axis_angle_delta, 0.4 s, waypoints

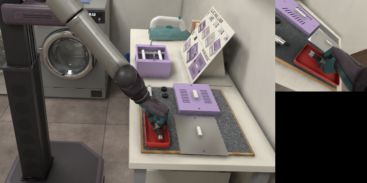R 478 -374 28, 0 0 -100, 100 0 0, 0, tips 15 46 122, 25 50 125, 4 46 122, -10 43 56, -22 42 51. Base. Camera 369 -1260 685, 4 86 -50, 100 -1 5

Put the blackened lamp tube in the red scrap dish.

position: -0.1 0.1 -0.2; rotation: 0.27 0.85 0.46 0.2; thumb: 0.0 -0.3 0.0; index: 0.0 0.3 0.0; middle: -0.1 0.3 0.0; ring: 0.0 0.0 0.0; little: 0.0 0.0 0.0
base: 0.0 0.0 0.0
